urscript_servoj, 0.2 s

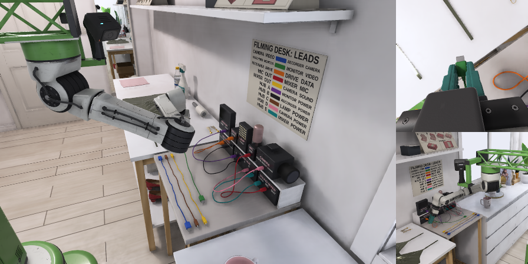R joints 33 69 -103 122 54 -69 29, 771 259 917, 18 38 -91, 90 -44 0, 18. Torso joints 459. Base. Camera 473 -799 1492, 30 82 -48, 94 -35 -1
servoj([0.5771, 1.2014, -1.7939, 2.1241, 0.9382, -1.1967, 0.5085])
rq_move(207)
set_torso([0.459])
set_base([0.000, 0.000, 0.0000])

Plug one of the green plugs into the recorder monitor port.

servoj([0.5459, 1.1816, -1.7640, 2.0984, 0.8816, -1.2540, 0.6475])
rq_move(255)
set_base([0.000, 0.000, -0.0001])
